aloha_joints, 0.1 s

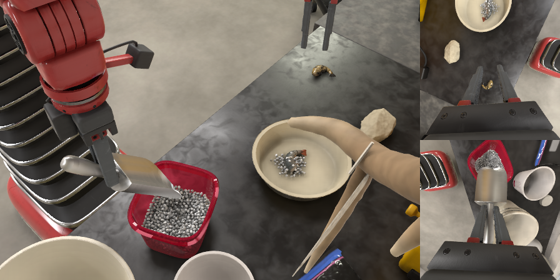R joints -41 25 30 9 14 -38 92, 685 -193 252, 6 -2 -100, 97 -25 7, 17. L joints 36 34 -6 -12 -150 18 -106, 683 354 143, 23 -29 -93, -89 -44 -9, 33. Torso joints 885. Camera 1015 -346 732, -42 46 -78, 74 67 0
[0.625, 0.598, -0.102, -0.201, -2.626, 0.316, -1.846, 0.41, -0.708, 0.439, 0.525, 0.155, 0.239, -0.660, 1.607, 0.21, 0.885]

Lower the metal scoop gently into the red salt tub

[0.625, 0.598, -0.101, -0.201, -2.626, 0.316, -1.846, 0.41, -0.707, 0.439, 0.525, 0.155, 0.239, -0.660, 1.606, 0.00, 0.885]
